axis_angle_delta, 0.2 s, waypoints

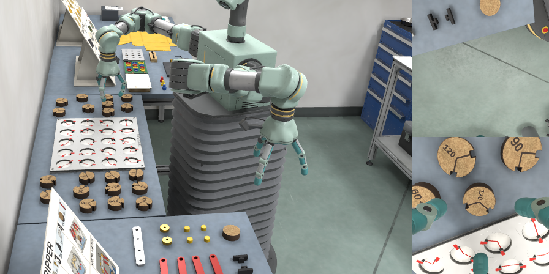R 379 -371 94, 0 0 -100, -35 94 0, 77, tips 0 -46 146, 41 23 146, -40 23 146. L 208 569 261, 0 0 -100, 0 -100 0, 142, tips 0 82 147, 71 -41 147, -71 -41 147. Base. Camera 903 1466 932, -42 -77 -47, -90 44 8

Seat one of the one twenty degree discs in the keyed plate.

right position: -0.1 -0.4 -1.7; rotation: -0.90 -0.31 0.30 0.3; gripper: 6.8; thumb: 0.0 0.5 0.0; index: -0.3 -0.2 0.0; middle: 0.4 -0.3 0.0
left position: 0.0 0.0 0.0
